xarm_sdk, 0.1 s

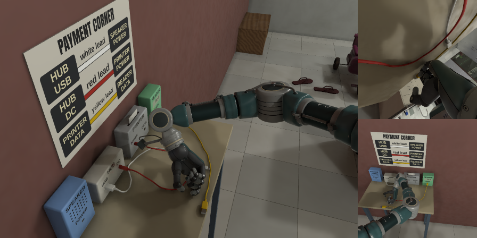R 486 -90 38, -50 81 -30, -46 -54 -70, 19, tips 17 23 106, 17 71 107, 6 44 75, -10 40 66, -21 39 60. Base. Camera 286 395 702, 34 -72 -61, -90 -43 0
arm.set_servo_cartesian([486.5, -89.6, 37.8, -113.0, 40.1, 16.2])
arm.set_gripper_position(168)
arm.move_thumb(16.7, 23.2, 106.3)
arm.move_index(16.8, 71.0, 107.4)
arm.move_middle(5.8, 43.5, 74.5)
arm.move_ring(-9.6, 39.7, 65.9)
arm.move_little(-20.9, 38.9, 59.6)
base.move(0.0, 0.0, 0.0)

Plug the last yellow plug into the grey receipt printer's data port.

arm.set_servo_cartesian([497.1, -102.0, 39.3, -115.3, 35.8, 17.8])
arm.set_gripper_position(169)
arm.move_thumb(16.9, 22.5, 106.0)
arm.move_index(16.9, 70.6, 108.2)
arm.move_middle(5.8, 43.5, 74.7)
arm.move_ring(-9.6, 39.8, 65.8)
arm.move_little(-20.7, 38.8, 59.6)
